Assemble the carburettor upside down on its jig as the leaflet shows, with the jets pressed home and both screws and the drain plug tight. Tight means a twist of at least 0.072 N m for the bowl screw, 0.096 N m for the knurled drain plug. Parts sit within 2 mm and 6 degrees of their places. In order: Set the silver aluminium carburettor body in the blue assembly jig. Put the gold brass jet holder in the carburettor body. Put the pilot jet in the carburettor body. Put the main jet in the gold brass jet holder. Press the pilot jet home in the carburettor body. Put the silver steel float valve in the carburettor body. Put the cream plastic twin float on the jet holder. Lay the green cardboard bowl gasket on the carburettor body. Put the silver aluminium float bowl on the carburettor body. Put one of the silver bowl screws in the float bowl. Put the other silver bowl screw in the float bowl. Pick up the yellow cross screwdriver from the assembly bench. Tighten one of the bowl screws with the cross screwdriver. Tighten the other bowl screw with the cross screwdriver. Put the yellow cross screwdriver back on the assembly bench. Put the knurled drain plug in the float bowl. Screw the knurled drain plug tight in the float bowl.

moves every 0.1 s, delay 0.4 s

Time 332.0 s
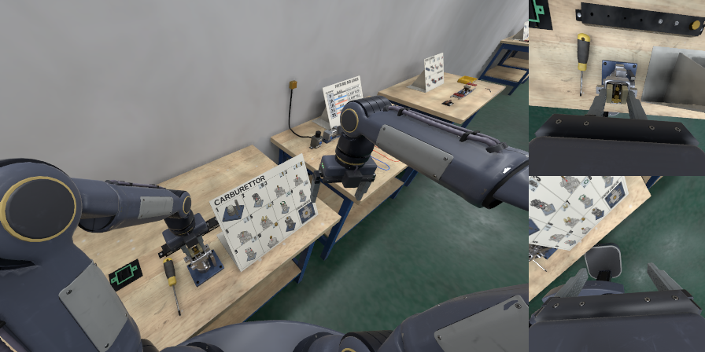C544 R547603337500600500600500506110e577537264 L444656327500600500579500561036e439538277

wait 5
L500500498
L500501498
hold
L500501499
L500501499
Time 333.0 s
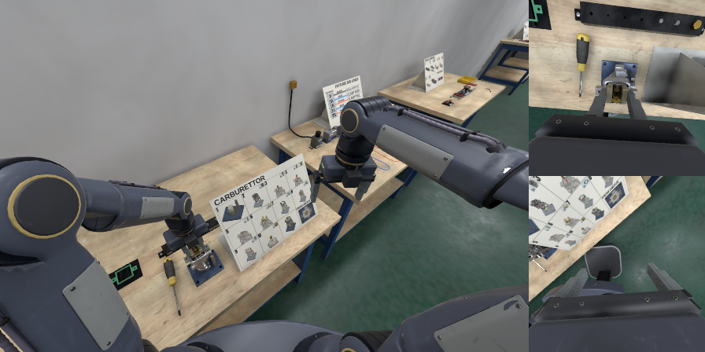C544 R547603337500600500600500506110e577537264 L444657328500600500579500561036e439538278

L500502499
hold
hold
hold
hold
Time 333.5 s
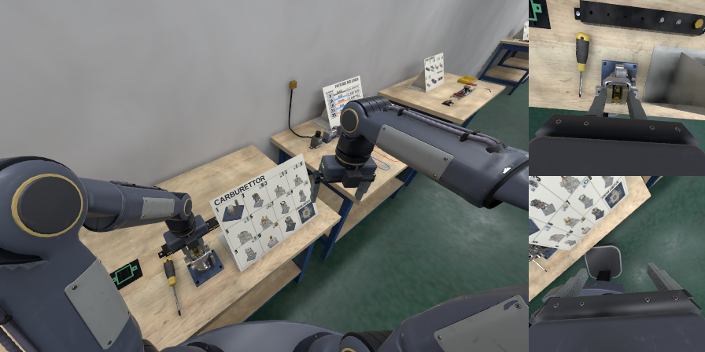C544 R547603337500600500600500506110e577537264 L444658327500600500579500561036e439538278

hold
hold
L500500499
hold
L500501499
hold
L499501499
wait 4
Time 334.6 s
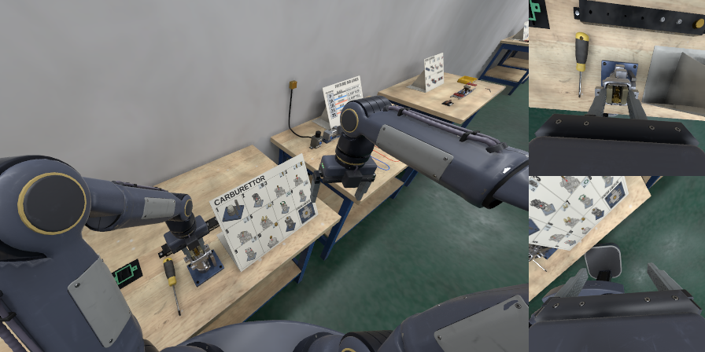C544 R547603337500600500600500506110e577537264 L444659327500600500579500561036e439539279

hold
L500500499
L500499499
hold
hold
L500499499500500500514
L500499499500500500511
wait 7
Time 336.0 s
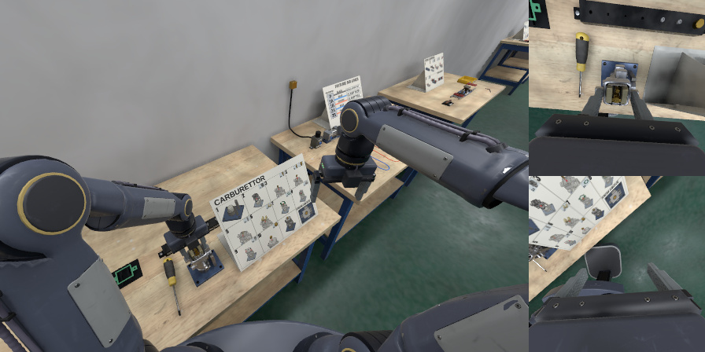C544 R547603337500600500600500506110e577537264 L444659327500600500579500561050e439539279

hold
L500496499500500500540
L499491499500500500540
L499485500501500500540
L498483500500500500540
L495485504500500500540
L491488508500500500540
